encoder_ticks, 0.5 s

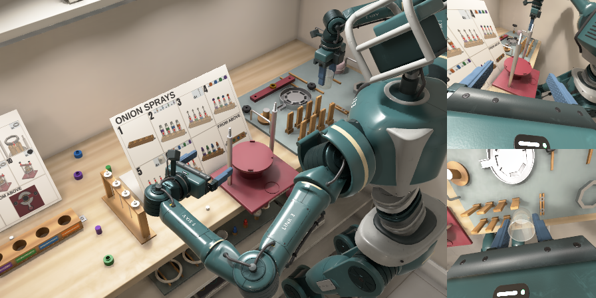R joints 125 48 -123 111 -71 77 50, 424 -218 167, 1 0 -100, 8 -100 0, 43. L joints 132 113 -131 104 -28 80 -85, 327 362 203, 24 -95 -21, -97 -25 0, 109. Torso joints 396. Base. Camera -398 887 1057, 58 -46 -67, -64 -77 -3
3466,2590,649,3316,1239,2920,2622,43,3550,3337,560,3232,1733,2960,1077,109,396,0,0,2048

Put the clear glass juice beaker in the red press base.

3478,2490,704,3454,1265,2871,2819,40,3549,3337,558,3231,1732,2959,1076,109,396,0,0,2048
